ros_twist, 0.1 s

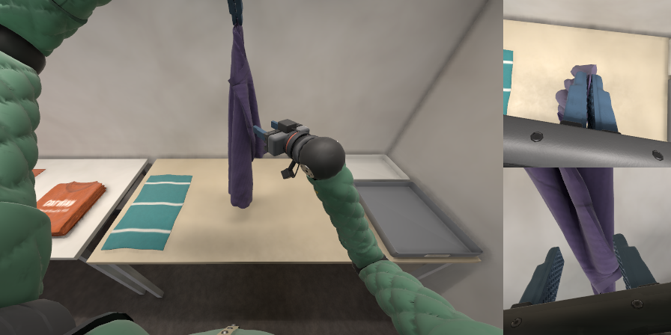R 604 32 584, 79 60 -12, -60 80 0, 53. L 747 132 829, 57 0 -82, 0 -100 0, 4. Base. Camera 148 13 823, 75 10 -66, 13 -99 0

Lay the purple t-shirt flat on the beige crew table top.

right_twist: {linear: {x: 0.026, y: 0.027, z: 0.001}, angular: {x: -0.31, y: 0.33, z: 0.18}}
right_gripper: {position: 0.046}
left_twist: {linear: {x: 0.000, y: 0.000, z: 0.000}, angular: {x: 0.00, y: 0.00, z: 0.00}}
left_gripper: {position: 0.002}
cmd_vel: {linear: {x: 0.000, y: 0.000}, angular: {z: 0.00}}
